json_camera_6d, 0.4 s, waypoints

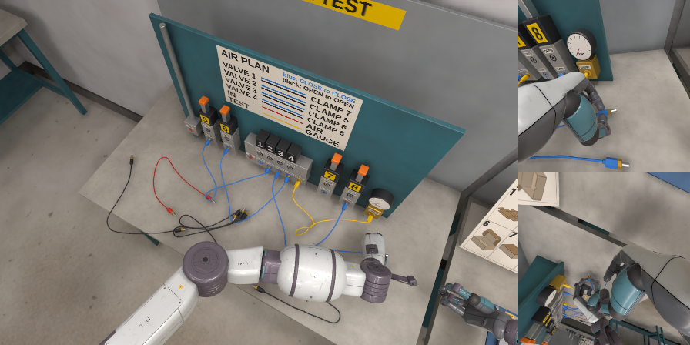R 526 326 939, -76 -55 36, 6 49 87, 8, tips 24 38 133, 26 79 136, 9 54 93. L 398 277 1106, 34 42 84, 1 89 -45, 0, tips 24 -44 133, 27 -72 135, 8 -55 81. Base. Camera 1949, -3 -47 -88
{"right": {"position": [0.526, 0.326, 0.939], "rotation": [0.652, -0.679, 0.336, 0.056, 0.486, 0.872], "gripper": 0.008, "thumb": [0.024, 0.038, 0.133], "index": [0.026, 0.079, 0.136], "middle": [0.009, 0.054, 0.093]}, "left": {"position": [0.398, 0.277, 1.106], "rotation": [0.941, -0.161, -0.298, 0.010, 0.893, -0.450], "gripper": 0.000, "thumb": [0.024, -0.044, 0.133], "index": [0.027, -0.072, 0.135], "middle": [0.008, -0.055, 0.081]}, "base": [0.000, 0.000, 0.000]}

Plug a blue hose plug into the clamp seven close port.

{"right": {"position": [0.526, 0.326, 0.939], "rotation": [0.653, -0.679, 0.336, 0.056, 0.486, 0.872], "gripper": 0.009, "thumb": [0.023, 0.037, 0.133], "index": [0.027, 0.079, 0.136], "middle": [0.009, 0.054, 0.092]}, "left": {"position": [0.357, 0.255, 1.061], "rotation": [0.919, -0.342, -0.196, 0.200, 0.833, -0.516], "gripper": 0.000, "thumb": [0.025, -0.054, 0.128], "index": [0.029, -0.063, 0.131], "middle": [0.008, -0.056, 0.080]}, "base": [0.000, 0.000, 0.000]}
